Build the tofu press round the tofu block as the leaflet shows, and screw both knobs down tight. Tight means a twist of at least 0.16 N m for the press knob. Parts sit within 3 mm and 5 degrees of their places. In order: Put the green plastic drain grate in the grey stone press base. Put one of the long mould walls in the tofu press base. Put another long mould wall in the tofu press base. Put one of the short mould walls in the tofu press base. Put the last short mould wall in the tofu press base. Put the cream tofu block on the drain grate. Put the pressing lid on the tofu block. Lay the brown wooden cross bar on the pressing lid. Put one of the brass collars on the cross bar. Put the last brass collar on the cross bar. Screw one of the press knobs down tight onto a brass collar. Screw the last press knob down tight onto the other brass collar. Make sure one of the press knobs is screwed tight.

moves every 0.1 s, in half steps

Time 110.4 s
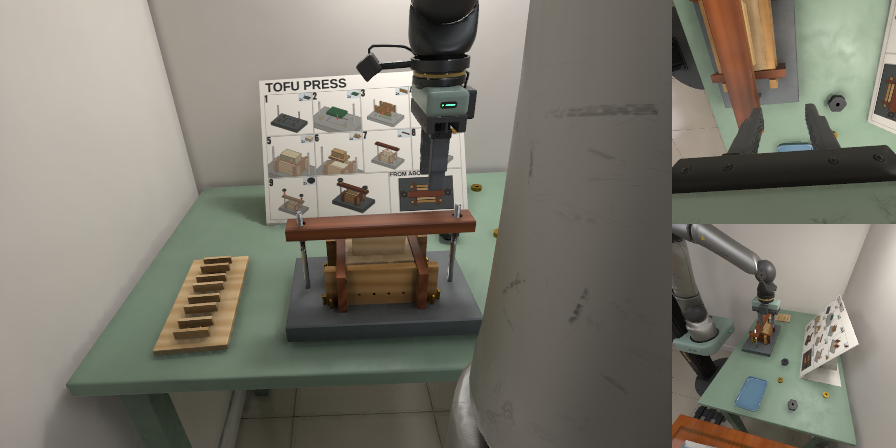C530 R531555376500600498499502600046e526469288

R545508560
R549512555
R554520548
R558530542
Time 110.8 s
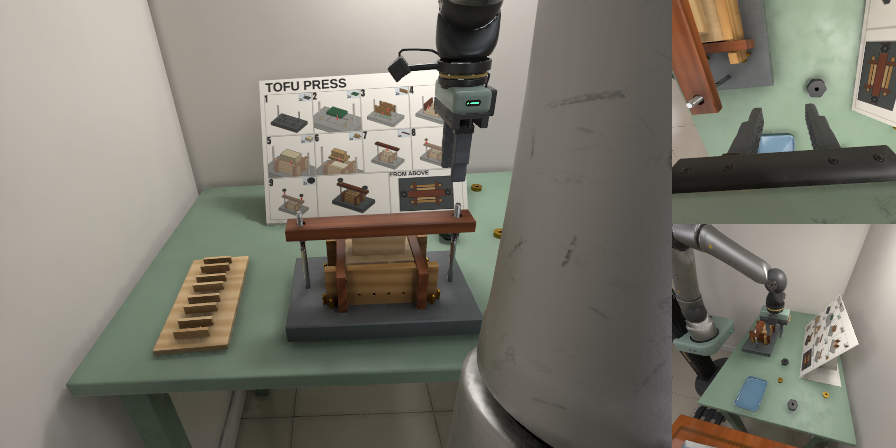C530 R543559388500600498500502600046e533474300

R559538537
R559540530500498500500
R558540526
R556540526
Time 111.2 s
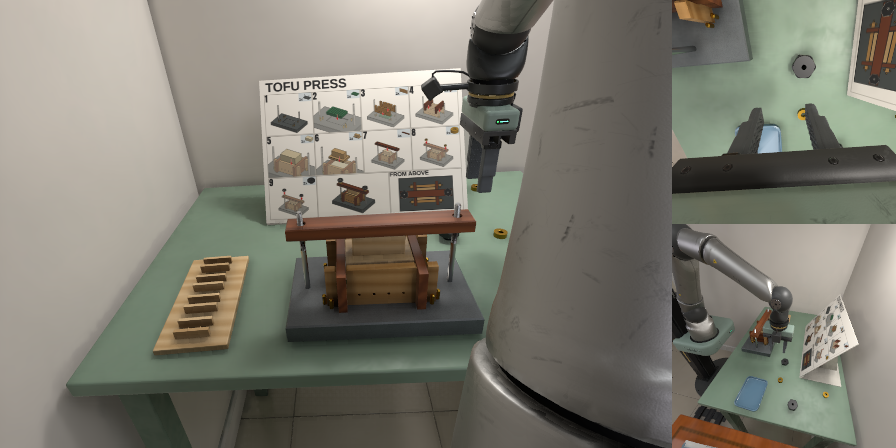C530 R556568394500600498499502600046e540480309

R555538527
R555536529
R551540527502498499500
R544546523
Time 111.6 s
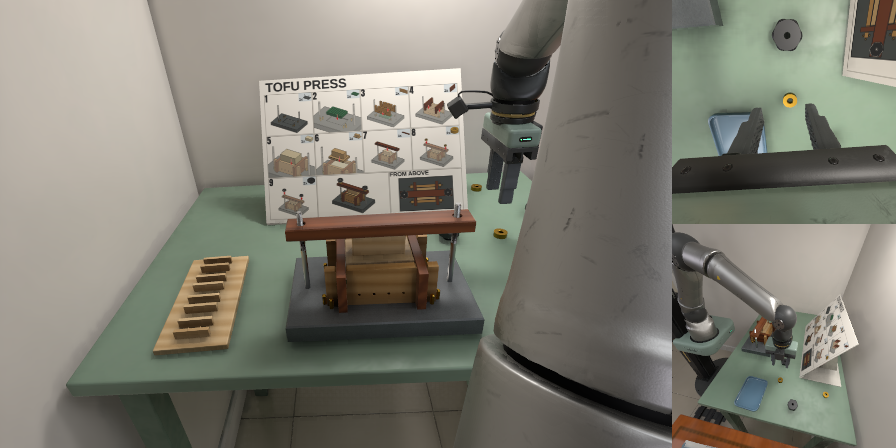C530 R567576400500600498498502600046e546486317

R531552516
R516554510500500500500
R507548504
R504542499
